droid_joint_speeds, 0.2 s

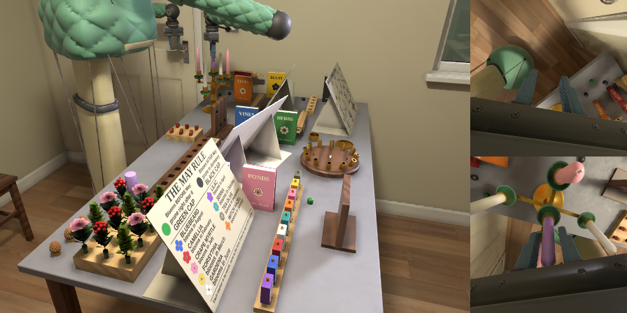R joints 63 46 -86 134 -115 91 -64, 501 -109 316, 0 0 -100, -50 -87 0, 31. L joints 41 64 -62 132 63 -90 -54, 525 283 292, 0 0 -100, 89 -45 1, 36. Torso joints 938. Base. Camera -764 -1639 750, 60 64 -47, 73 -68 0

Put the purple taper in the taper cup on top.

[0.06, 0.00, 0.06, 0.04, 0.11, 0.06, 0.01, 0.71, 0.00, 0.00, 0.00, 0.00, 0.00, 0.00, 0.00, 0.67, 0.000, 0.000, 0.000, 0.00]
